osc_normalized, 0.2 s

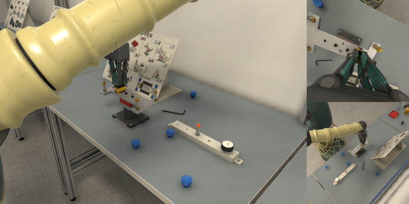R 689 -58 158, 0 1 -100, 17 99 1, 11. Camera -61 -647 576, 76 44 -48, 50 -87 -1

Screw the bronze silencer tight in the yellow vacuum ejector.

[0.000, 0.000, 0.000, 0.003, 0.001, -0.617, 0.86]
